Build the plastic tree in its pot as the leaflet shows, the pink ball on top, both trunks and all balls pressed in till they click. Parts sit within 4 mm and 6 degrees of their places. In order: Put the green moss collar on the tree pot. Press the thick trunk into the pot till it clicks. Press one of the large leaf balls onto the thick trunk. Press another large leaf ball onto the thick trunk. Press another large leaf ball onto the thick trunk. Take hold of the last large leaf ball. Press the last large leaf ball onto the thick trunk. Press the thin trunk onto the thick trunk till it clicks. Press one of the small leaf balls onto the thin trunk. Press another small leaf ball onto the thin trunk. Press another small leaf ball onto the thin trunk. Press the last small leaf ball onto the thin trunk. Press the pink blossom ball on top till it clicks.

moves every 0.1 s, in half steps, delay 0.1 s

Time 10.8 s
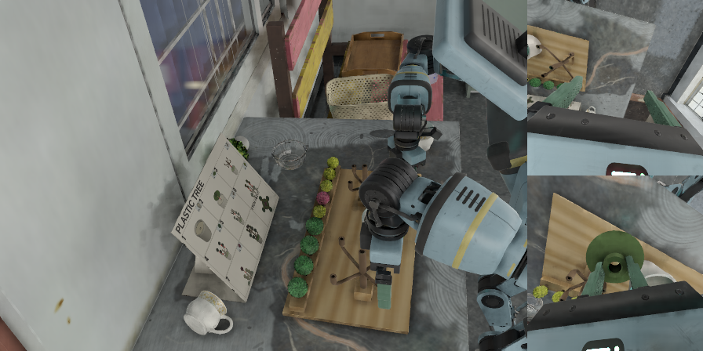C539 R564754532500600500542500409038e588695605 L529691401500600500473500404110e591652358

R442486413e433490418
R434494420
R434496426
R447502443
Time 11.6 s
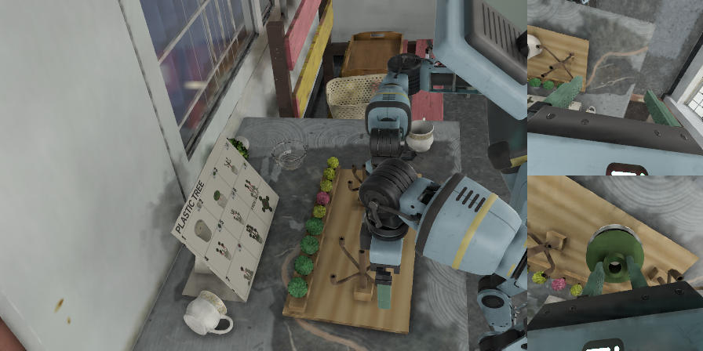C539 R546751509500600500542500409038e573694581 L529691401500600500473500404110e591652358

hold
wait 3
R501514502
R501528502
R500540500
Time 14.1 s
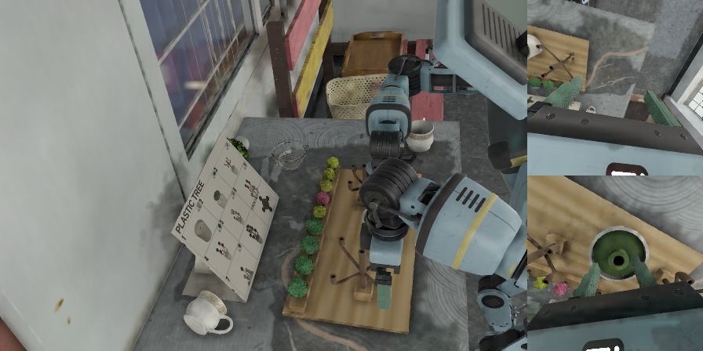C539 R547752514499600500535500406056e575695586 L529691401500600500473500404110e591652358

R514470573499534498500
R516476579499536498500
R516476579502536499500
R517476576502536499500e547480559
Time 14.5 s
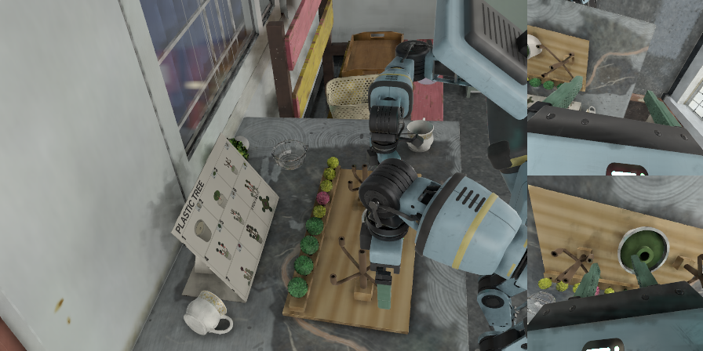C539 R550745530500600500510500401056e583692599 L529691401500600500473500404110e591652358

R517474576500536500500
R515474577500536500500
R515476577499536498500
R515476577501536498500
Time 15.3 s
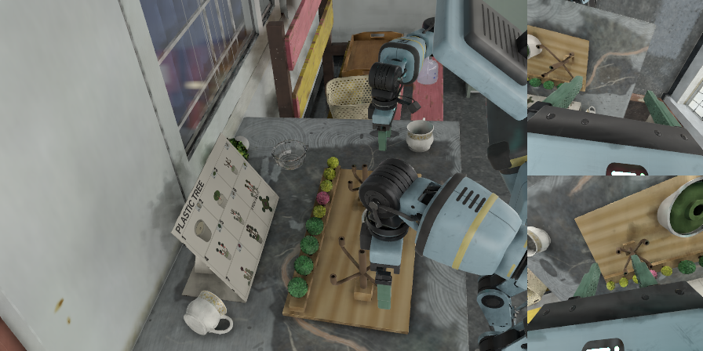C539 R556734563500600500458500409056e607686620 L529691401500600500473500404110e591652358

R517474574500536500500
R515478575502536499500
R513476578502536499500
R515478575500536500500
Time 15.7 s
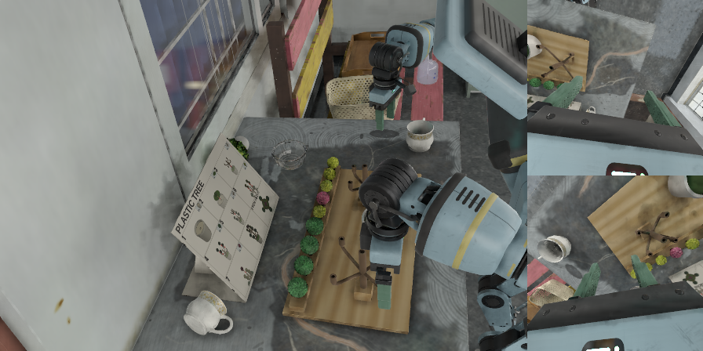C539 R559729580500600500435500424056e619685626 L529691401500600500473500404110e591652358

R515478571500534500500
R513482557500526500500
R510488539500518500500
R503494518
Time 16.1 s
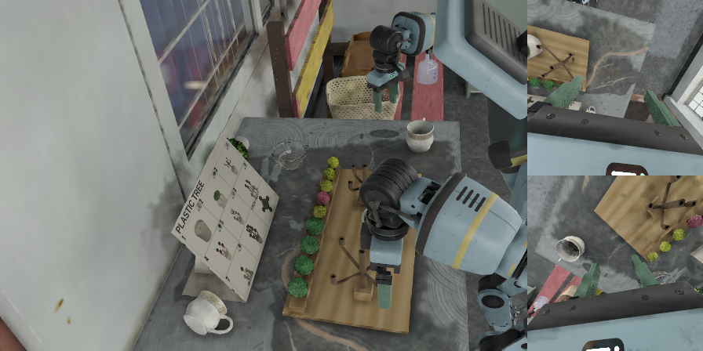C539 R562725592500600499421499439056e628685629 L529691401500600500473500404110e591652358

R502498506
R500500500
hold
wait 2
L501504496502498499500
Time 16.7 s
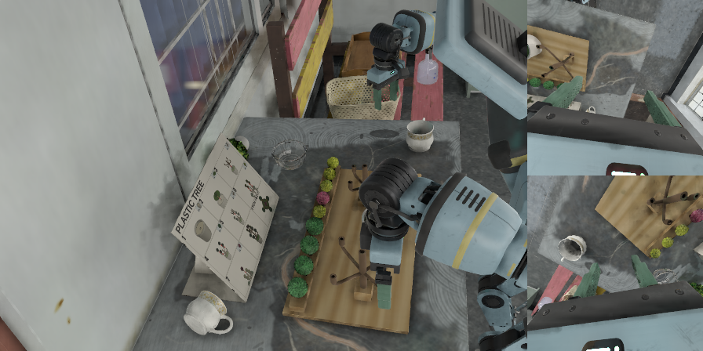C539 R562725592500600500420500439056e628685629 L529691401500600500473500404110e591652358

L501508491504494499500
L501514489506490500500
L500518487508488500500
L502522485508488500500e510528484
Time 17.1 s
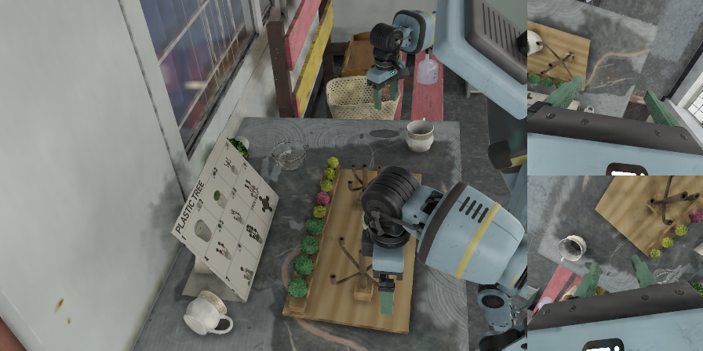C539 R562725592500600500420500439056e628685629 L529693399500600504479503402110e591655356

Re500494500 L502526485510486499500e512532484
L501532489514484498500e509542481
R500498500500502500500 L500538492515482495500
L499544496515482495500
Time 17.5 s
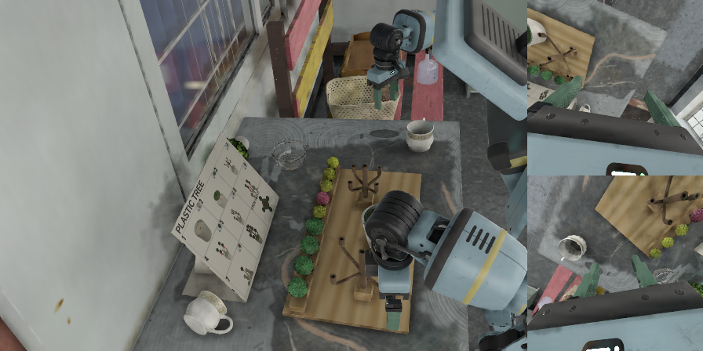C539 R562725592500600500420500440056e628684629 L529700396500599514491514401110e594665351

L497550505515484493500
L496552514517486493500e490560488
L494554523517488493500e485566492
L493554533514490491500e476570497
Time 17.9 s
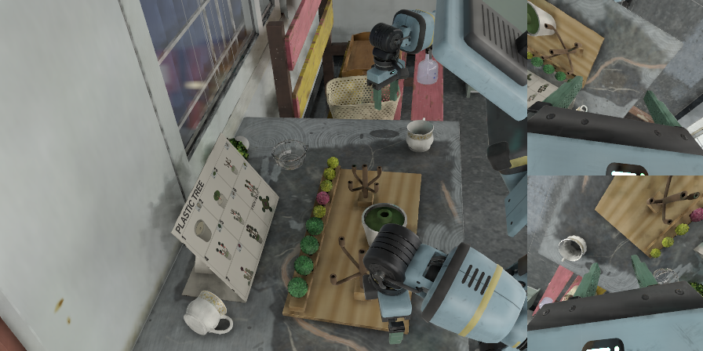C539 R562725592500600500420500440056e628685629 L528711399503596526503526404110e592679348

L491556545514492491500e467568502
L489556554512496492500e463564509
L490554564510502491500e453562517
L491550572506504492500e449554524
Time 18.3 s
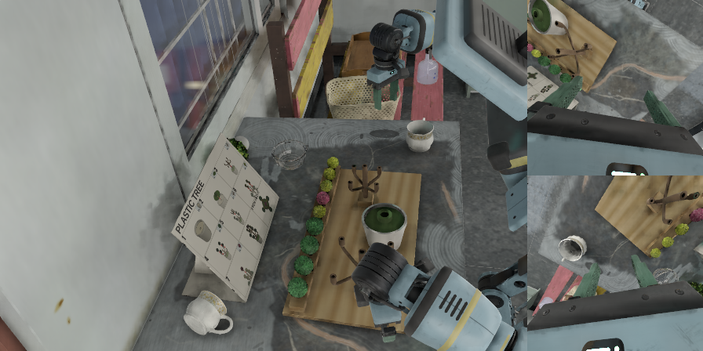C539 R562725592500600500420500440056e628684629 L526723410508593535508535407110e584693350

L491542580503506495500e444544530
L494538583501510496500e442536535
L495532585499512496500e440528542
L497526587496512499500e439518546
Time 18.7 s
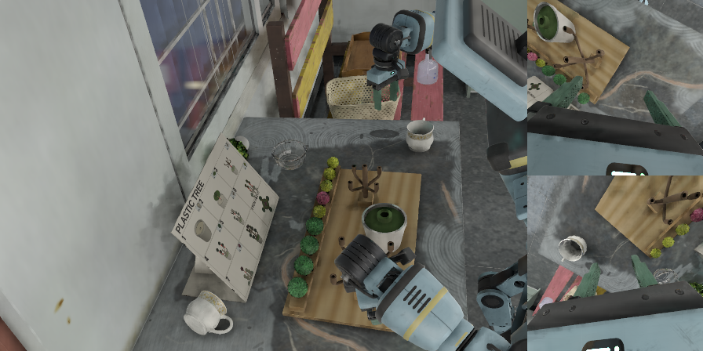C539 R562725592500600500420500440056e628684629 L524731427514593535503535406110e570702358

L501524585494514502500e441508547
L504520582490514503500e442500549
L504512576489514505500e444490551
L507510569488514508500e449484551
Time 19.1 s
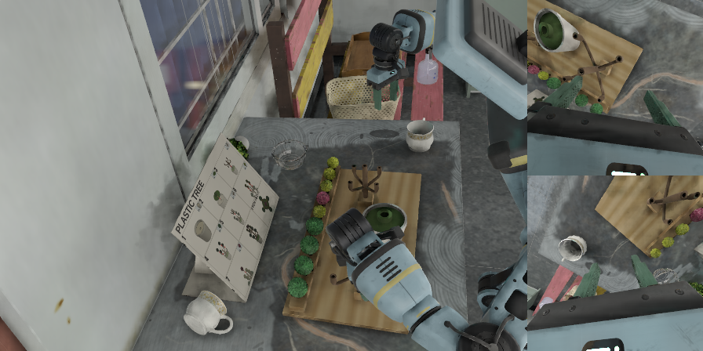C539 R562725592500600500420500440056e628684629 L524735443516595528494530405110e560702365

L507508563486514509500e453480550
L506506555486512510500e457474551
L506506548486512510500e464470547
L504502541486510510500e469468543
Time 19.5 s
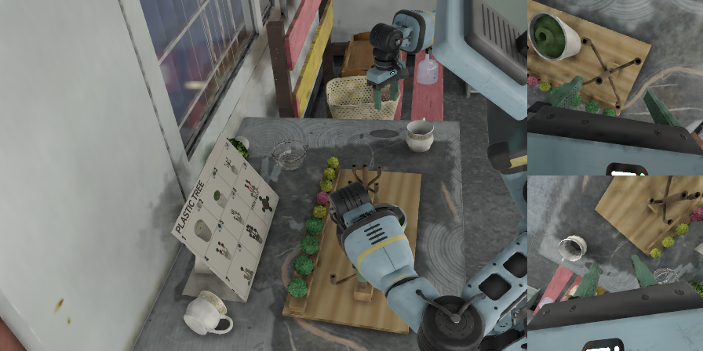C539 R562725592500600500420500440056e628684629 L525737457511598515482517403110e548697379

L504502532486508510500e474468539
L501502525486508510500e479472534
L500498521488506510500e482472531
L500500515490504509500e487476525
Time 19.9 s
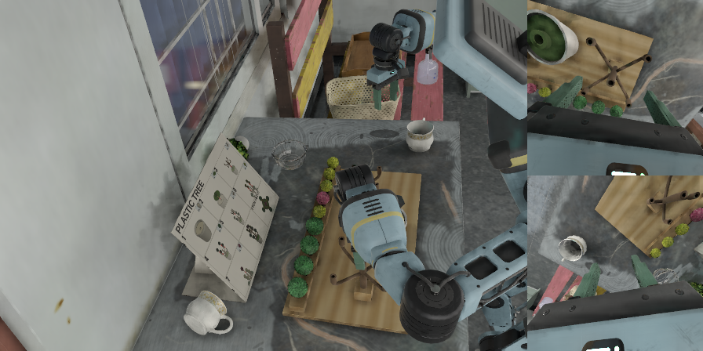C539 R562725592500600500420500440056e628684629 L525738463505600506476507403110e544691385

L499500511492504509500e491480519
L500500508495504506500e494484514
L500500506497502503500
hold
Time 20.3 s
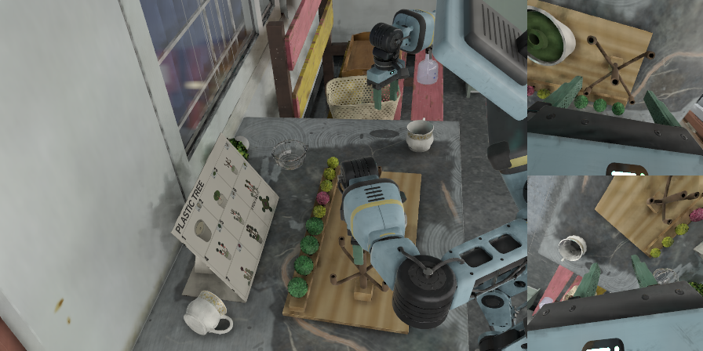C539 R562725592500600500420500440056e628685629 L525738465500600500473500404110e541687390

hold
hold
L500514500500500500460
L498532501500500500460
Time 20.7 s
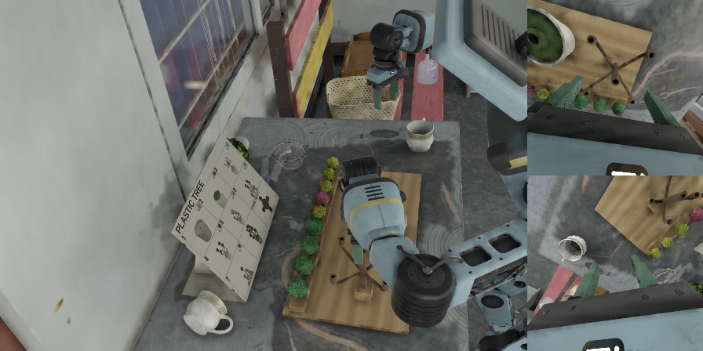C539 R562725592500600500420500440056e628685629 L525738465500600500473500404110e541687390

L496552501500500500460
L496564501500500500460
L500556500500500500460
L500538500500500500473
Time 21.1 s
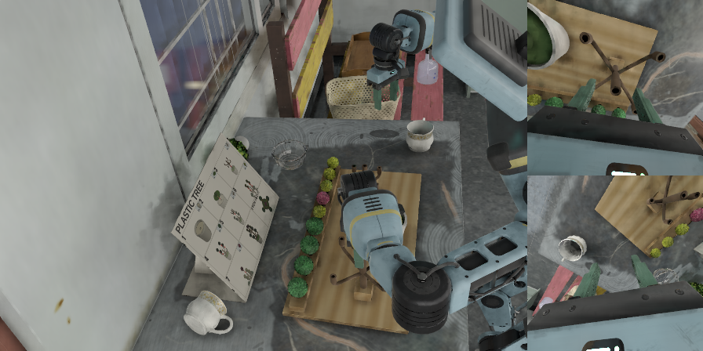C539 R562725592500600500420500440056e628685629 L525750466500600500473500404053e541693390

L499518498
hold
L500500500
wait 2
L500500500500500500467
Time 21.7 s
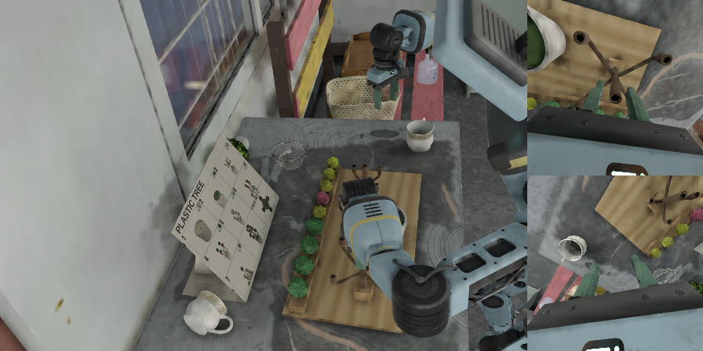C539 R562725592500600500420500440056e628685629 L525753465500600500473500404040e541694390

hold
hold
hold
hold
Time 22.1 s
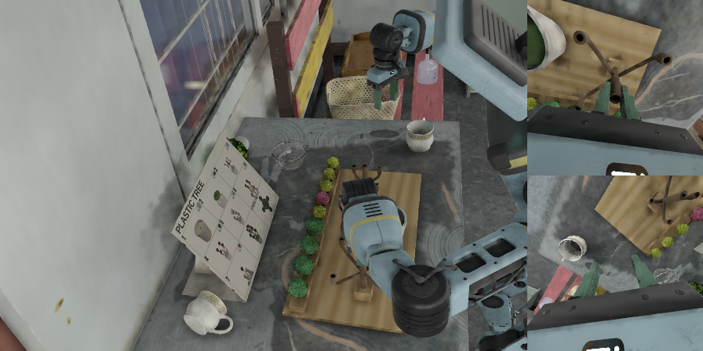C539 R562725592500600500420500440056e628685629 L525753465500600500473500404017e541694390

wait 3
L499480498e501484498
L500456500e501474498
L503434503500502500500e501468502
L508424512500506500500e497466509
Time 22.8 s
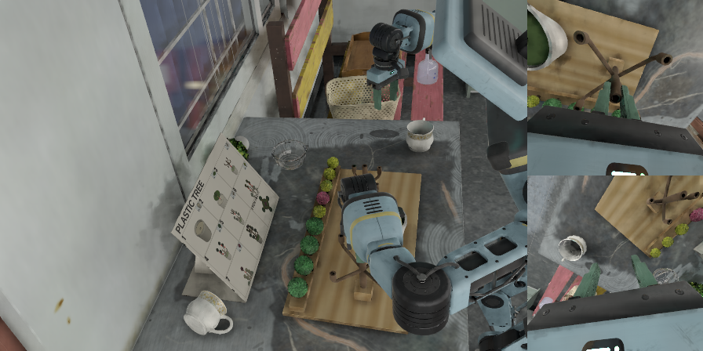C539 R562725592500600500420500440056e628684629 L525747465500600500473500404017e541690390

L518432538500518500500e487468533
L531450562500532500500e480474556
L537456572500538500500
L538460570500538500500
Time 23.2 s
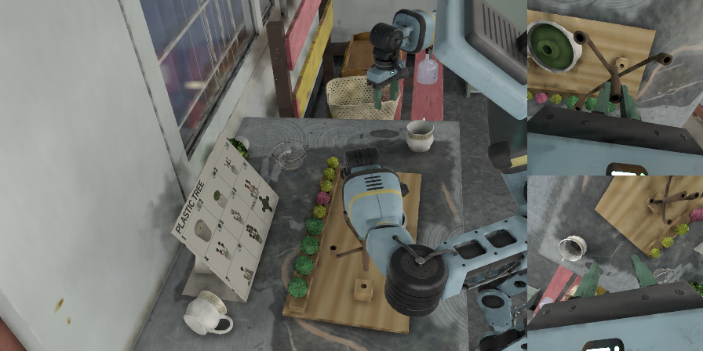C539 R562724592500600500420500440056e628684629 L528734473500600500461500408017e538685396

L536460569500538500500
L536462569500538500500
L536464570500538500500
L538470570500538500500e495476573
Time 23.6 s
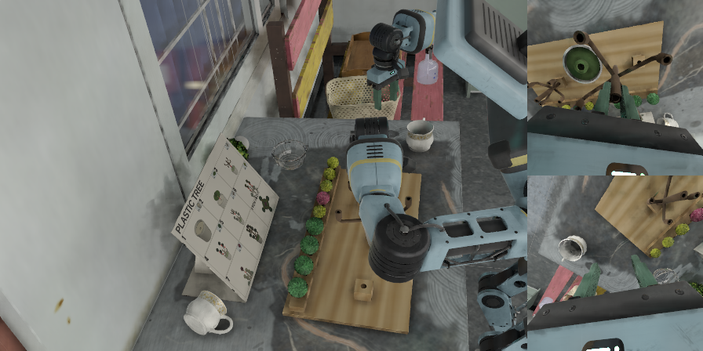C539 R562725592500600500420500440056e628684629 L537725490500600500434500425017e534679416

L539478572500536500500
L536486570502534499500
L528490556502528499500
L518498538500520500500
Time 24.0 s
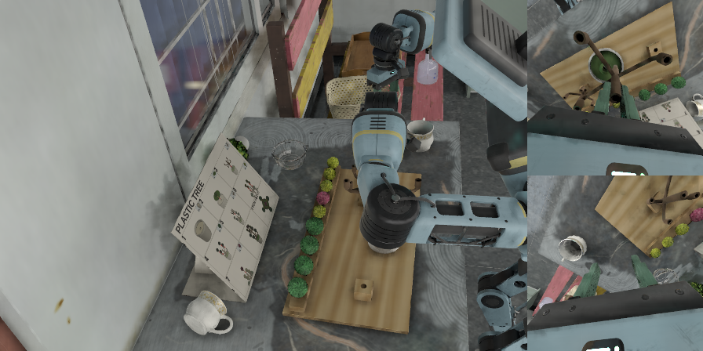C539 R562725593500600500420500440056e628685629 L544721505500600500416500445017e534677431

L508500520500510500500
hold
hold
hold
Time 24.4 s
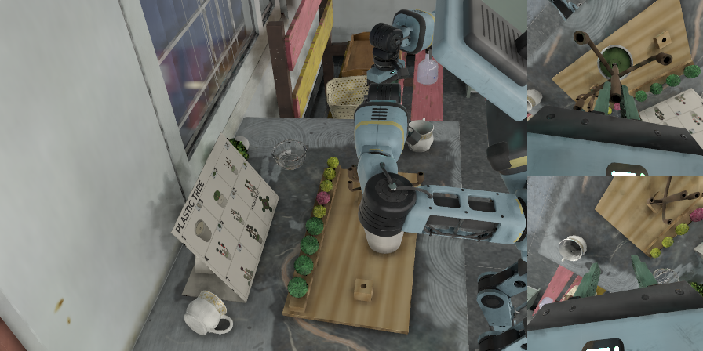C539 R562725593500600500420500440056e628685629 L546721509500600500413500451017e534677434

hold
hold
hold
L500512500
L500526500
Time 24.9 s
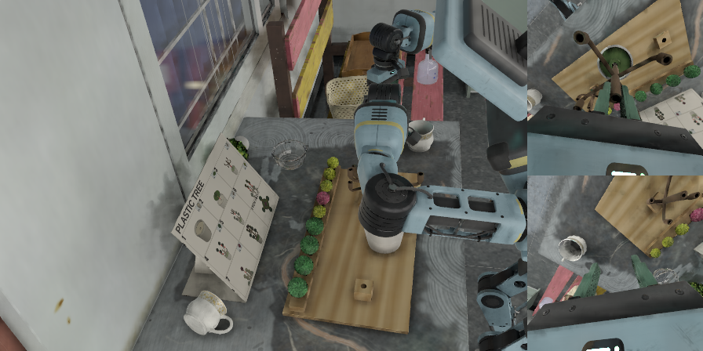C539 R562725592500600500420500440056e628685629 L546721509500600500413500451017e534677434

L500538500
L500542500500502500500
L501538502
L501534502e499512496
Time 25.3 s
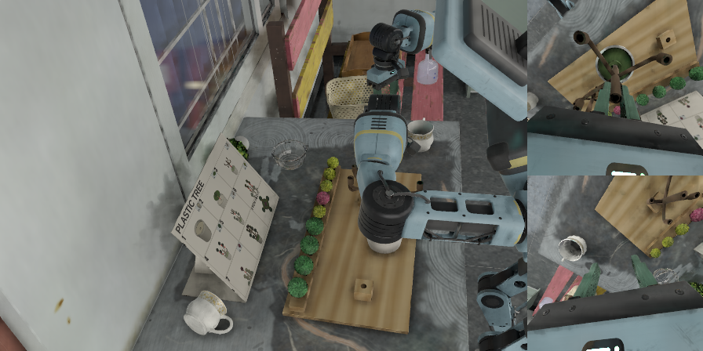C539 R562725592500600500420500440056e628685629 L546730509500600500412500452017e533682433

L500526500
L500518500
L500512500
hold
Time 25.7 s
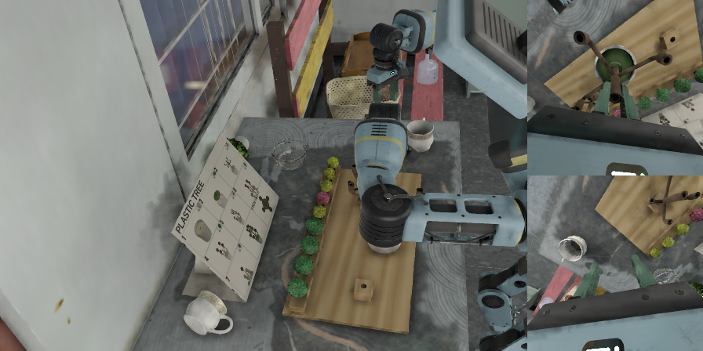C539 R562725592500600500420500440056e628684629 L546734509500600500412500452017e533684433

hold
hold
L502508499
L502518499
L499524498
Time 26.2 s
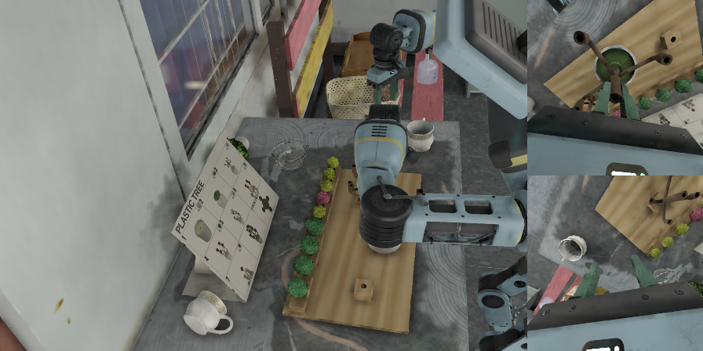C539 R562725592500600500420500440056e628684629 L546736509499600500412499452017e533685433

L499524498
L500520500
L500516500
hold
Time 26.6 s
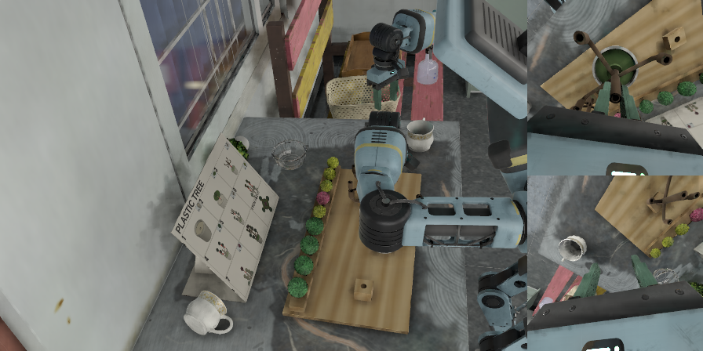C539 R562725592500600500420500440056e628684629 L546740509500600500412500452017e533687433

L502510499
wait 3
L501504498
L501500498
hold
L502498499
hold
hold
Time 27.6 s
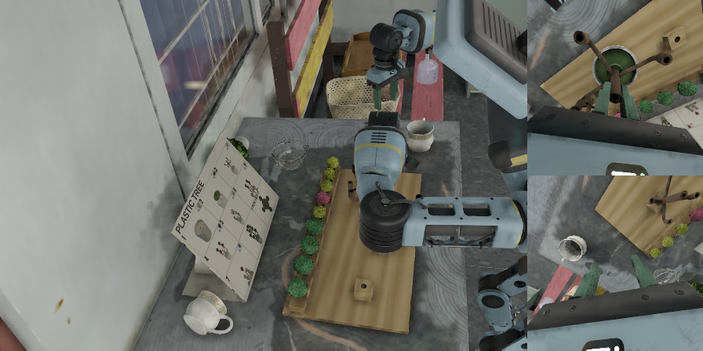C539 R562725592500600500420500440056e628684629 L546740509500600500412500452017e533687433

hold
L500500500500500500540
L500500500500500500540
L502500499500500500540
L500500500500500500534
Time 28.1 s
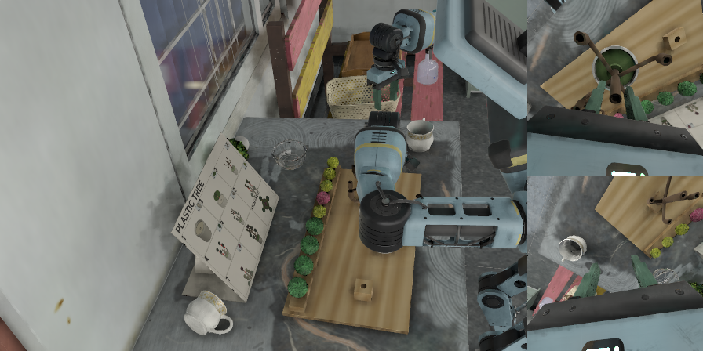C539 R562725592500600500420500440056e628684629 L546740509500600500412500452049e533687433

hold
hold
hold
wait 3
L500482500
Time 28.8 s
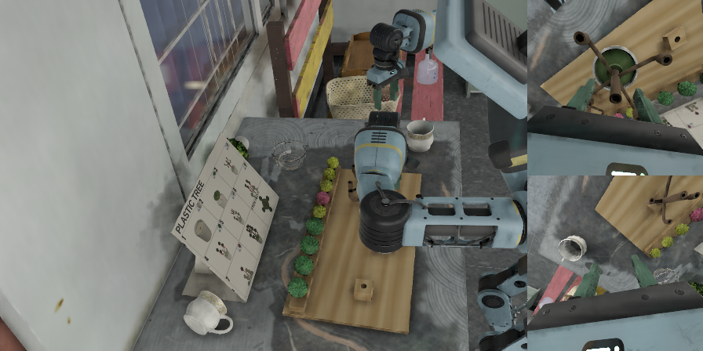C539 R562725592500600500420500440056e628684629 L546740509500600500412500452068e532687433

L497464503
L485454513
L468458526
L449484545e505486538
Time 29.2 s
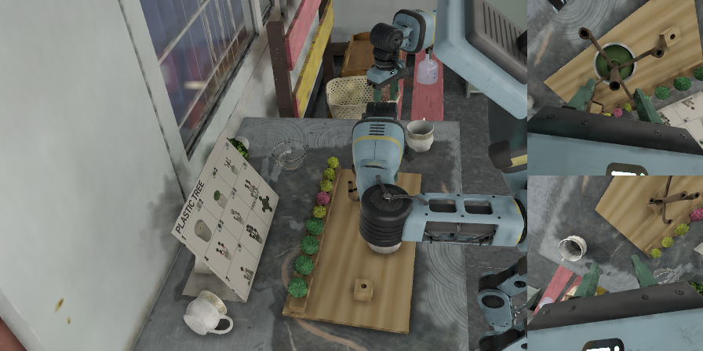C539 R562725592500600500420500440056e628684629 L544732511500600500412500452068e533684434

L432512557
L422534553
L417542544
L416558526
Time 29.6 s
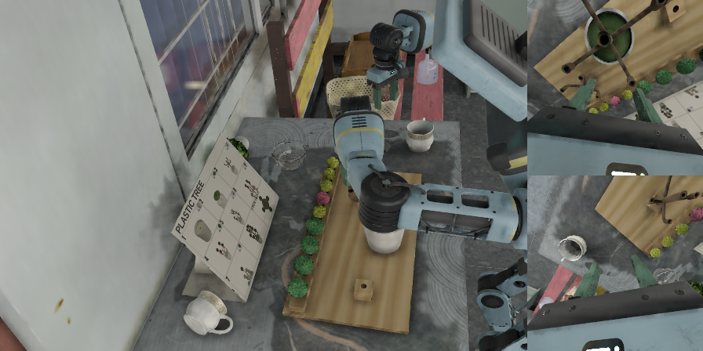C539 R562725593500600500420500440056e628685629 L526737522501600500412500452068e534686446

L419566508
L422576492e502534508
L424578484
L425578481
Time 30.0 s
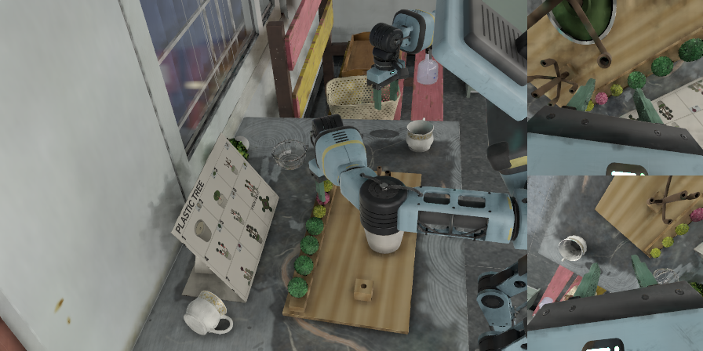C539 R562724592500600500420500440056e628684629 L509751521500600500412500452068e535693449

L434576483
L450558486
L468536491
L482518495
